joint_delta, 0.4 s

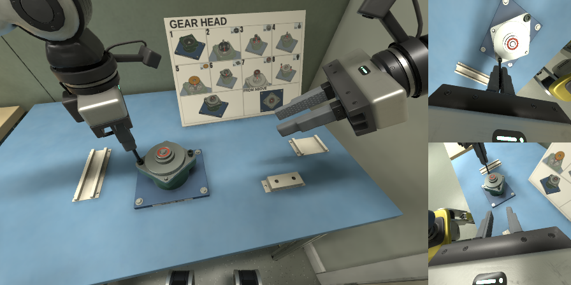R joints 138 73 -126 134 -47 45 143, 329 -117 206, 12 76 -64, 99 -16 0, 30. L joints 121 48 -106 125 110 -85 12, 336 159 148, 0 1 -100, -89 -46 0, 5. Torso joints 380. Base. Camera 118 -1 391, 66 0 -75, -1 -100 0

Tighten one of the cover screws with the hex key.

R499498500499501499499500 L499500484503492518596495 B500500500
